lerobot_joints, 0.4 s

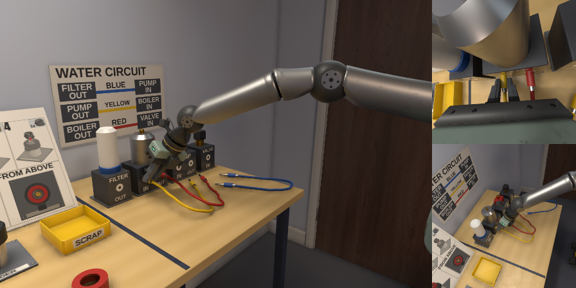R joints -23 71 10 42 -10 32 36, 797 381 58, 51 29 -81, 0 -94 -33, 13. Torso joints 505. Camera 105 876 386, 64 -73 -26, -75 -66 0
{"j1.pos": -22.9, "j2.pos": 71.2, "j3.pos": 9.6, "j4.pos": 42.0, "j5.pos": -10.2, "j6.pos": 31.8, "j7.pos": 35.7, "grip.pos": 12, "t1.pos": 505.0}

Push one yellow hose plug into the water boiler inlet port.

{"j1.pos": -23.0, "j2.pos": 71.0, "j3.pos": 9.4, "j4.pos": 42.3, "j5.pos": -10.3, "j6.pos": 31.5, "j7.pos": 35.9, "grip.pos": 29, "t1.pos": 505.0}
